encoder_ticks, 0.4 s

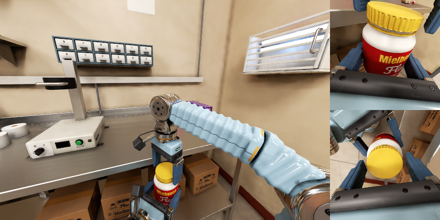R joints -5 1 33 88 -17 103 102, 346 -134 906, 0 0 -100, 92 40 0, 87. L joints 44 -45 81 143 140 40 58, 342 -132 828, 64 -74 -18, -75 -66 0, 85. Torso joints 254. Camera 60 -32 1205, 91 -31 -27, -33 -94 0
1993,2058,2420,3048,1859,3225,3209,87,2545,1538,2973,3676,3641,2503,2705,85,254

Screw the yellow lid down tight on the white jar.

1992,2049,2419,3002,1859,3247,3193,87,2545,1537,2972,3677,3642,2503,2705,75,254
